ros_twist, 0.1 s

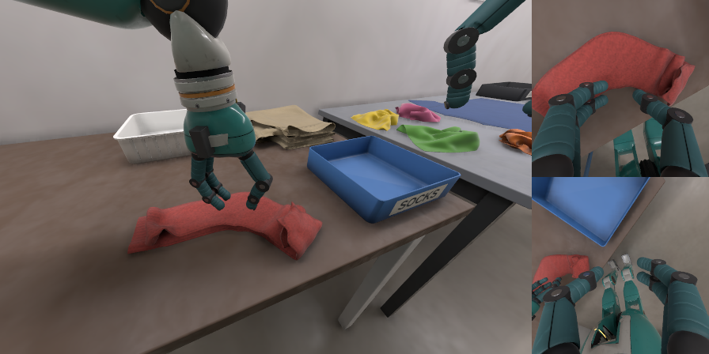R 415 -194 222, 0 1 -100, -37 -93 -1, 47, tips 0 -33 146, 12 31 147, -12 31 147. L 400 90 64, 4 -8 -100, -15 -99 7, 34, tips 0 26 145, 12 -25 147, -12 -25 147. Base. Head 8 35. Camera 195 12 257, 81 11 -57, 14 -99 0

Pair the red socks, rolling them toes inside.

right_twist: {linear: {x: 0.002, y: -0.174, z: 0.086}, angular: {x: -0.02, y: 0.00, z: 0.19}}
right_gripper: {position: 0.050}
right_thumb: {thumb_x: 0.000, thumb_y: -0.014, thumb_z: 0.000}
right_index: {index_x: 0.000, index_y: 0.009, index_z: 0.000}
right_middle: {middle_x: 0.000, middle_y: 0.000, middle_z: 0.000}
left_twist: {linear: {x: -0.010, y: -0.146, z: 0.004}, angular: {x: 0.18, y: -0.01, z: -0.38}}
left_gripper: {position: 0.037}
left_thumb: {thumb_x: 0.000, thumb_y: 0.013, thumb_z: 0.000}
left_index: {index_x: 0.000, index_y: -0.011, index_z: 0.001}
left_middle: {middle_x: 0.000, middle_y: -0.012, middle_z: 0.000}
cmd_vel: {linear: {x: 0.000, y: 0.000}, angular: {z: 0.00}}
head: {pan: 0.00, tilt: 0.00}
